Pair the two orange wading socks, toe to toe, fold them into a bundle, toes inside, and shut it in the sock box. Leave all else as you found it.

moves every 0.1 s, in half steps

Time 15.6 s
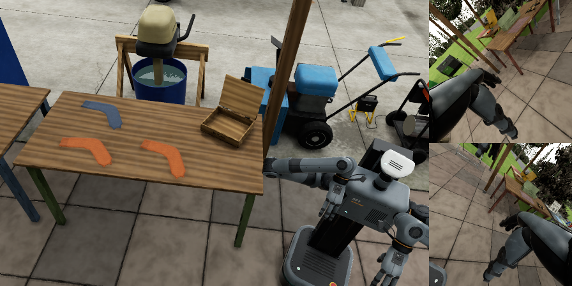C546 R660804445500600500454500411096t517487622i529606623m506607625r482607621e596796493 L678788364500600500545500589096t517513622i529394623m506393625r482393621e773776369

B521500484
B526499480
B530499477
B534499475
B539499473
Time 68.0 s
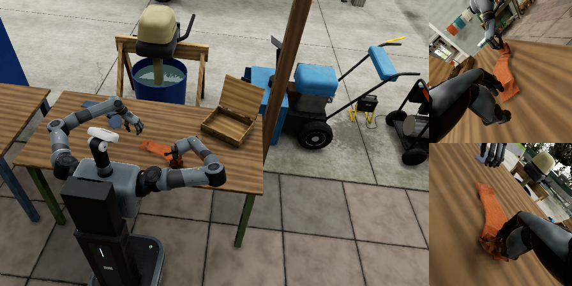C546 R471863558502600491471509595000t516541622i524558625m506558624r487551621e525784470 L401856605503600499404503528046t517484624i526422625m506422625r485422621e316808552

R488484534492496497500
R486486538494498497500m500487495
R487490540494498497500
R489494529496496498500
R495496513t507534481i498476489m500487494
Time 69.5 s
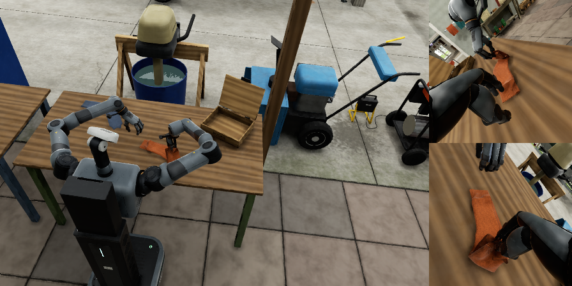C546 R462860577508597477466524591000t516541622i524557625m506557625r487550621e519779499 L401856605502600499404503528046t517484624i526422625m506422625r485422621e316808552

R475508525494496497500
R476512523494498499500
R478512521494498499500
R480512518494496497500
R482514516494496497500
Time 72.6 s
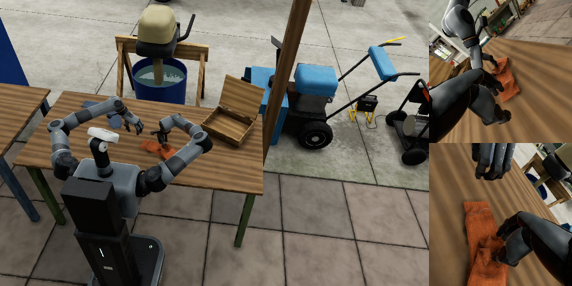C546 R447867592508597478466524591035t517521624i526573625m506573625r485573621e508784520 L401856605503600499404503528046t517484624i526422625m506422625r485422621e316809552

R505466493502508500500t500495500i500504500m500505500r500504500
R509462491502510500500i500503500r500503500
R513456490502512500500t500497500i500503500m500503500
R518454486502512500500t500496500i500503500m500503500r500503500
R524454483502512500500t500497500
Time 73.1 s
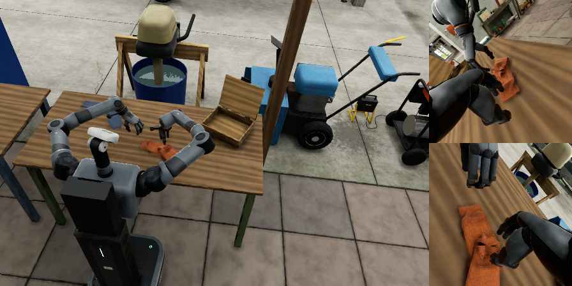C546 R450856590506598479475522594046t517516624i526578625m506579625r485579621e511779514 L401856605503600499404503528046t517484624i526422625m506422625r485422621e316809552

R530454478504512500500t500497500i500503500m500503500r500503500 L504500498
R537452474504514500500t500498500 L514504496
R541452469502514502500t500497500i500503500m500503500r500503500 L521506493
R542452465502514502500e523486441 L527508491
R546452462504516500500t500497500i500503500m500503500r500503500 L529510491
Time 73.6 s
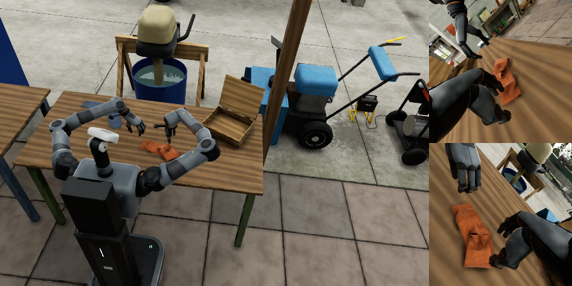C546 R460843582503598482488518598054t517511624i527582625m506583625r484582621e518776499 L405857603502600499404503528046t517484624i526422625m506422625r485422621e318809553

R550452460504516500500 L531514490
R554458460502514500500t500497500i500503500m500503500r500503500 L533516490
R556462459502514500500 L533516490502498498500
R556466459502516500500t500497500i500503500m500503500r500503500 L531520490m500501500
R552470460502516500500 L527522491500500498500
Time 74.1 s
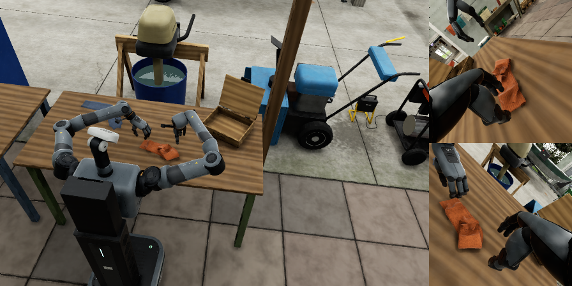C546 R475832571500599486503514599061t517508624i527586625m506586625r484586621e523778479 L414862601503600499404503527045t517484624i526422625m506422625r485422621e322812554

R550474462502514500500t500497500i500503500m500502500r500503500 L523522493
R546480464502512500500 L519522494
R544484467502512500500t500497500i500502500m500502500r500502500 L517522494t500499500i500501500r500501500
R541486471502512500500m500502500 L511520495
R535488476502512500500t500498500i500502500m500502500r500502500 L507520495500500498500
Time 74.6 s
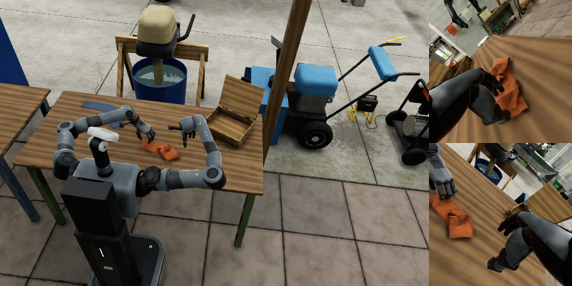C546 R488826562498599489515511598068t517504624i527589625m506589625r484589621e524782463 L420868599504600499404504527044t517484624i526423625m506423625r485423621e326815555

R530492478502510500500m500502500 L506518497e502502500
R528494481502508500500t500498500i500502500m500502500r500502500e499518472 L504516500
R524496485502508500500 L502510500
R517498490 L500508500
hold
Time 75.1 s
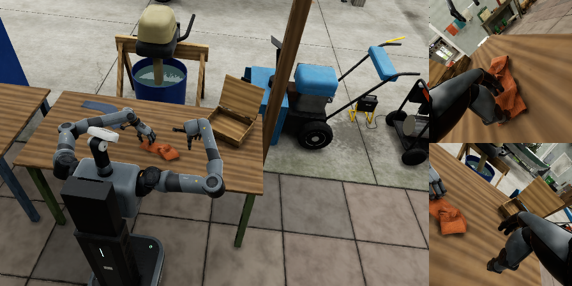C546 R495825557497600492523509597072t516502624i528591625m506591625r483591621e524786455 L421872599504600499404505528044t517483624i526423625m506423625r485423621e326816555

hold
hold
hold
R500500500500502500500 L502504500
L502508500500500498500
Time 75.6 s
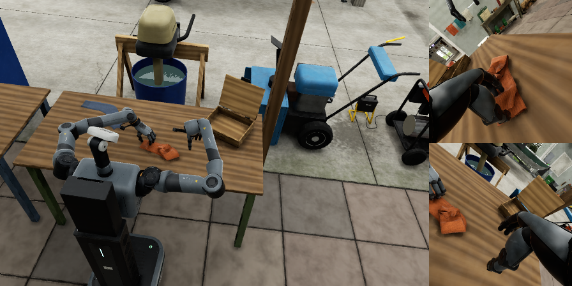C546 R495825557497600491523509597072t516502624i528591625m506591625r483591621e524786456 L421872599504600499404505527044t517483624i526423625m506423625r485423621e326816555

L504510500
L504508498500502498500
L502506498
hold
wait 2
L500502500
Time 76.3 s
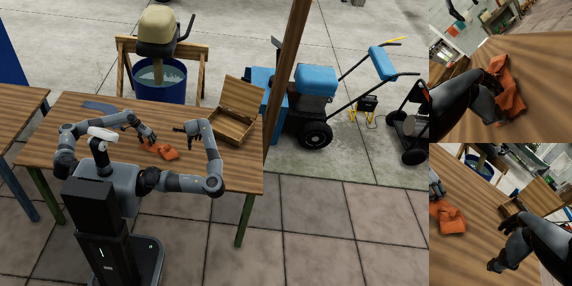C546 R495825557497600491523509597072t516502624i528591625m506591625r483591621e524786456 L421874599506600499404506528044t517483624i526423625m506423625r485423621e327817555

L500506500
L500508500
L500508500
L500508500
L500508498
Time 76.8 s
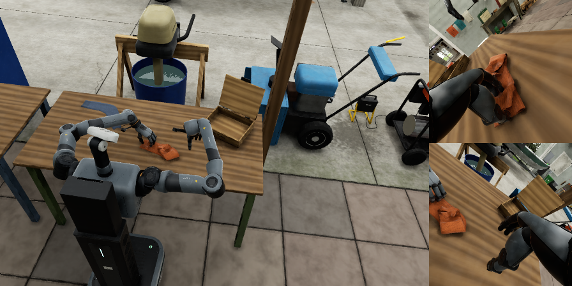C546 R495825557497600491523509597072t516502624i528591625m506591625r483591621e524786456 L422876599506600499404506528044t517484624i526423625m506423625r485423621e327818555

R500500500
L500508500
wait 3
L500510500t501498500i500502500m500501500r500505500
L502508500t501492499i500505499m500503499r501507500
Lt500495500i500504500m500504500r500503500
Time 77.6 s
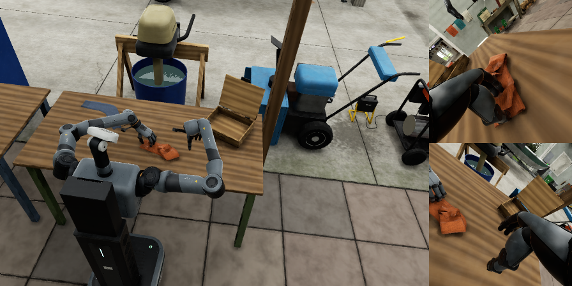C546 R495825557497600491523509597072t516502624i528591625m506591625r483591621e524786456 L422876598505600499404506528042t517483623i526425625m506424625r485427621e327818555

L502508500t501490499i500506499m500503499r500504500
L502508498t500499500i500501500m500501500r500501500
L504508498t500496500i500503500m500502500r500503500
Lt501482496i499511498m500506499r500504500
L504508500t503467489i498519495m500510497
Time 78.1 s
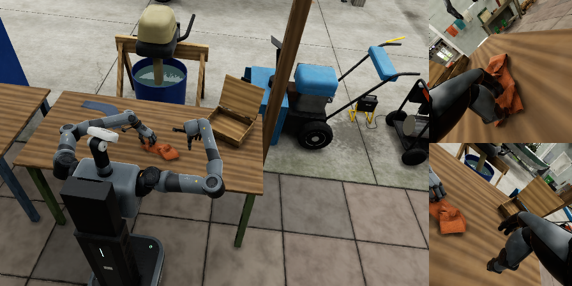C546 R495825557497600491523509597072t516502624i528591625m506591625r483591621e524786456 L423876598506600499404506528027t517474623i526431624m506429624r485431621e328818555

Lt504465486i498521493m500512497r500504500
L502506500t503477490i499516495m500510498r500505500
L502506498i499516495m500508499r500505500
Lt503485493m500508498r500505500
L502508500t503483492i499517494m500509498r500505500
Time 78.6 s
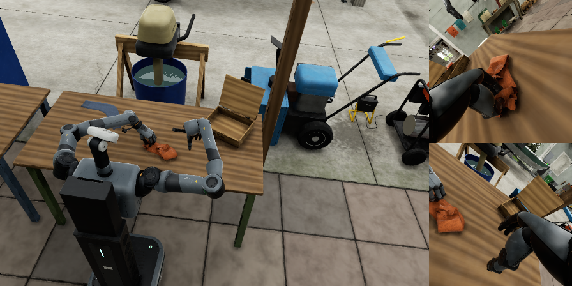C546 R495825557497600491523509597072t516502624i528591625m506591625r483591621e524786456 L424876598506600499404506528001t517456618i525440623m506438623r486438621e328819555

L504508500t503485494i499516495m500508498r500505500
L504508500t503482492i499517494m500509497
L504510500t503482492r500503500
Lt504477489i498520492m500510497
L504510498t504477488r500502500
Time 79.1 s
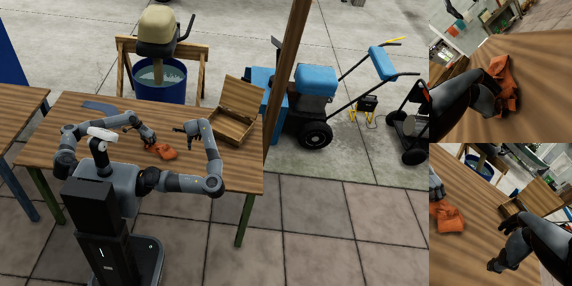C546 R494825557497600491523509597072t516502624i528591625m506591625r483591621e524786456 L424876598506600499404506528000t517457619i525441624m506440624r487444621e329819555

L504508498t504475487i498521491m500510496
Lt504474486i498522490m500511495r500502500
L504510500t504473486r500502500
hold
L500508500m500511495
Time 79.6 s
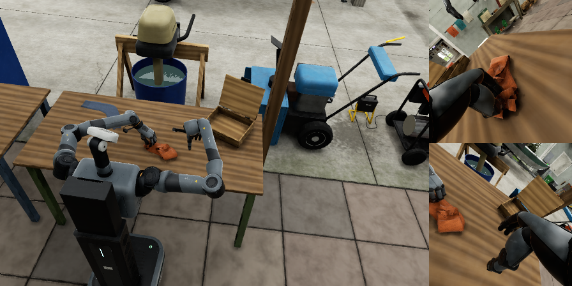C546 R495825557497600491523509597072t516502624i528591625m506591625r483591621e524786456 L425876597506600499404506528000t517456620i525441624m506441624r487446621e329819556

hold
Li498523490m500512495r500501500
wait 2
Lt505473485r500501499
Lt505472485i498523489
L500498500
L502492498500502504500
L504488498503504508500i498524489m500513494r500501500
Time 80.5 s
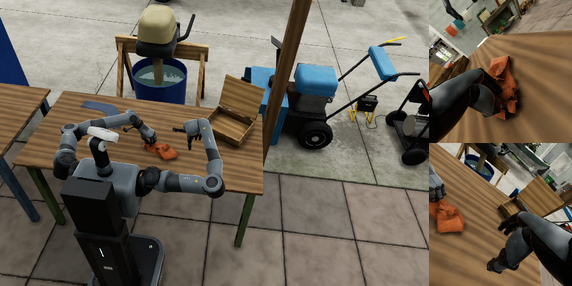C546 R495825557497600491523509597072t516502624i528591625m506591625r483591621e524786456 L425875597504600499404504529000t517456620i525441625m506442624r487448621e330818556

L504482498503506508500
L506474497501506506500
L508472499500504504500i498525489
L512474499503504506500
L514476496503506506500
